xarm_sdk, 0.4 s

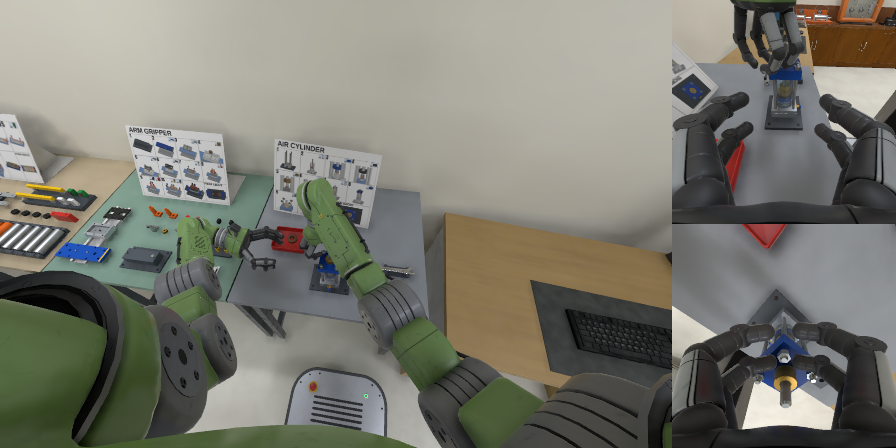R 495 117 150, 0 -1 -100, 70 -72 0, 15, tips 18 -16 130, 18 16 131, -18 16 131, -18 -16 131. L 461 259 159, 0 -97 -26, -100 0 0, 72, tips 18 44 147, 18 -44 147, -18 -43 147, -18 44 146. Base. Camera 107 14 843, 58 8 -81, 14 -99 0
right.set_servo_cartesian([494.7, 117.1, 150.4, 179.9, 0.3, 44.1])
right.set_gripper_position(104)
right.move_thumb(18.4, -15.7, 130.3)
right.move_index(18.4, 15.7, 130.7)
right.move_middle(-18.4, 16.1, 130.6)
right.move_ring(-18.4, -15.8, 130.5)
left.set_servo_cartesian([461.4, 258.9, 159.4, 179.9, -75.2, -90.0])
left.set_gripper_position(487)
left.move_thumb(18.4, 44.0, 146.6)
left.move_index(18.4, -44.2, 146.7)
left.move_middle(-18.4, -43.4, 146.9)
left.move_ring(-18.4, 44.3, 146.4)
base.move(0.0, 0.0, 0.0)

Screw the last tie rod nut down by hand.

right.set_servo_cartesian([489.4, 120.6, 151.1, 180.1, 0.3, 63.9])
right.move_thumb(18.4, -14.9, 131.0)
right.move_index(18.4, 15.8, 130.7)
right.move_middle(-18.4, 15.6, 131.0)
right.move_ring(-18.4, -15.9, 130.5)
left.set_servo_cartesian([461.1, 258.6, 159.6, 180.0, -75.2, -90.0])
left.set_gripper_position(485)
left.move_thumb(18.4, 43.9, 146.6)
left.move_index(18.4, -44.3, 146.7)
left.move_middle(-18.4, -43.7, 146.9)
left.move_ring(-18.4, 43.9, 147.2)
base.move(0.0, 0.1, 0.0)
